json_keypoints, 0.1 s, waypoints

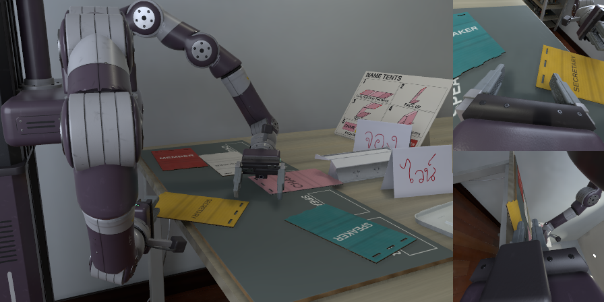R 147 -158 51, 42 91 1, 0 -1 100, 17. L 407 -135 43, -41 -76 -51, -87 49 -2, 94. Base. Camera 29 -977 400, 32 91 -27, 94 -33 0
{"right": {"points": [96.3, -266.5, 50.2, 147.3, -157.8, 32.6, 147.1, -158.0, 69.6]}, "left": {"points": [456.8, -44.7, 104.1, 357.7, -107.6, 41.8, 457.2, -163.1, 43.8]}, "base": [0.0, 0.0, 0.000]}

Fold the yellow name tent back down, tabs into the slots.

{"right": {"points": [101.9, -256.7, 19.3, 152.0, -147.7, 0.8, 152.2, -147.6, 36.5]}, "left": {"points": [456.9, -45.4, 96.6, 358.2, -108.1, 33.6, 457.7, -163.6, 36.0]}, "base": [0.0, 0.0, -0.001]}
